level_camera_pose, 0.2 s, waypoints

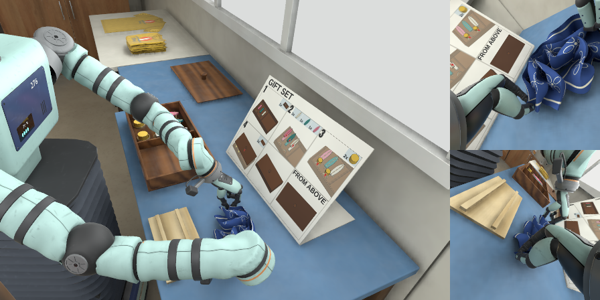R 23 655 402, 0 100 0, -14 -1 99, 0, tips 14 34 103, 15 43 104, 6 38 53. L 24 653 579, 0 100 0, -100 0 -2, 0, tips 13 -33 103, 14 -44 104, 5 -38 52. Base. Camera 677, 1 62 79, 100 -2 0
R506664350500600500486499599000t500500500i500500500m500500500 L506663395500600500400500498000t500500500i500500500m500500500 B500500500

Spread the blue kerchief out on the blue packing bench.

R507657351499600501490499599000t500509496i501491496 L506657396500600500400500498000t501491497i501508497m500500501
